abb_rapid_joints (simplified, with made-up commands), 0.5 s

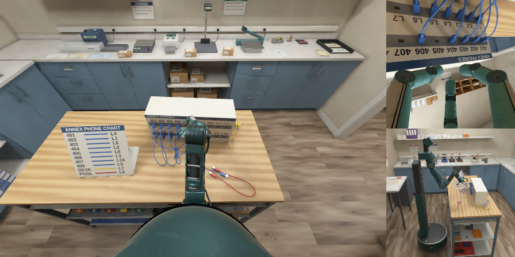R joints 2 17 126 -12 -104 -69, 577 25 264, 76 40 -52, -4 82 57, 26, tips 0 -23 153, 22 13 152, -14 8 152. Torso joints 816. Base. Head 0 50. Camera 107 0 807, 64 0 -77, 0 -100 0
MoveAbsJ [1.8,17.4,125.9,-11.9,-104.4,-69.5], v10, fine, tool0;
g_MoveTo 26.5;
Set_thumb [0.0,-23.2,152.6];
Set_index [22.2,12.8,152.4];
Set_middle [-13.6,7.9,152.1];
Set_torso [816.4];
Set_base [0.0,0.0,0.0];
Set_head [0.0,50.0];

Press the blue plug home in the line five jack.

MoveAbsJ [-4.5,16.6,125.3,-22.5,-107.7,-63.3], v100, fine, tool0;
g_MoveTo 26.7;
Set_index [22.5,13.1,152.5];
Set_middle [-13.5,8.1,152.0];
